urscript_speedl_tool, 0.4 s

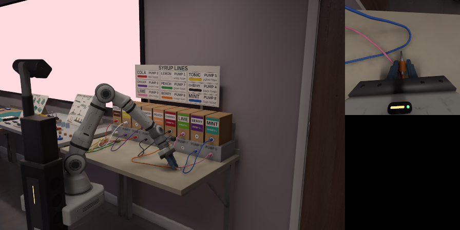R 11 619 1572, 47 85 -24, -46 1 -89, 23. Base. Camera 639, 0 20 98, 100 0 0

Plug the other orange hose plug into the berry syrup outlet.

speedl(in_tool([-0.017, 0.025, -0.005, 0.00, 0.00, 0.00]), a=5)
rq_move(203)
set_base([0.000, 0.000, 0.000])
